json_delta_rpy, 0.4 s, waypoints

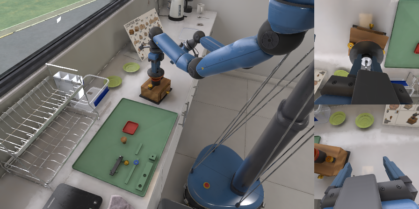R 620 -206 1003, 62 24 -75, 36 -93 0, 94. L 619 22 1043, 0 0 -100, -5 100 0, 29. Base. Camera 91 845 1737, 37 -59 -71, -84 -54 1

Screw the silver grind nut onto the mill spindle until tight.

{"right": {"position": {"x": 0.5, "y": 0.0, "z": -0.3}}, "left": {"position": {"x": 1.6, "y": -0.2, "z": -0.3}, "rotation": {"roll": -0.1, "pitch": -0.2, "yaw": 0.3}, "grip": 0.44}}
